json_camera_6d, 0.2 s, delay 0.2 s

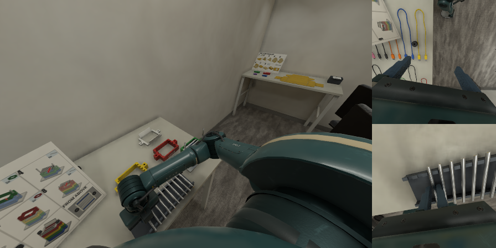R -145 344 458, 0 80 60, 67 -45 59, 14. L -431 447 -4, 0 80 61, 58 49 -64, 110. Base. Head -36 37. Camera 581, 0 -80 -61
{"right": {"position": [-0.145, 0.344, 0.458], "rotation": [-0.742, -0.404, 0.536, 0.671, -0.446, 0.592], "gripper": 0.014}, "left": {"position": [-0.431, 0.447, -0.004], "rotation": [0.812, -0.353, 0.465, 0.584, 0.493, -0.645], "gripper": 0.110}, "base": [0.000, 0.000, 0.000], "head": [-0.628, 0.650]}

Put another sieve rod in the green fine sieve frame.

{"right": {"position": [-0.145, 0.344, 0.458], "rotation": [-0.742, -0.404, 0.535, 0.671, -0.446, 0.593], "gripper": 0.000}, "left": {"position": [-0.431, 0.447, -0.004], "rotation": [0.812, -0.353, 0.465, 0.584, 0.493, -0.645], "gripper": 0.110}, "base": [0.000, 0.000, 0.000], "head": [-0.628, 0.650]}
